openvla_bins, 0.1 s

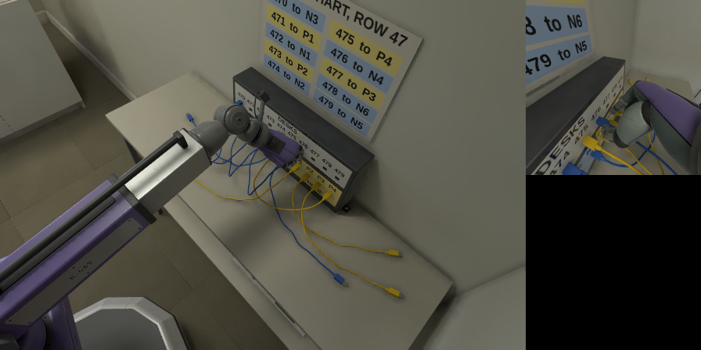R 89 -71 886, 33 5 94, 78 55 -30, 9, tips 15 27 122, 15 67 123, 6 36 87, -9 31 79, -18 32 70. Base. Camera 873, 5 -56 -82

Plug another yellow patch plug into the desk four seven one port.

113 128 128 130 117 112 24 128 128 128 128 128 128 128 128 128 128 128 128 128 128 128 128 128 128
